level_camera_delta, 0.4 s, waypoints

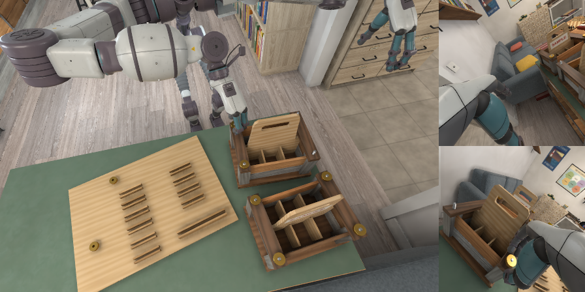R 10 608 451, -1 100 -3, 38 -2 -93, 40, tips 21 28 153, 33 88 154, 9 88 154. L 477 477 605, 1 100 0, -34 0 94, 119, tips 21 14 152, 30 -130 154, 6 -130 154. Camera 1523, -6 86 50, 100 7 0

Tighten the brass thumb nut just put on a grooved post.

R500497495499420497501t500500500i500500500m500500500 L500500499500501501500
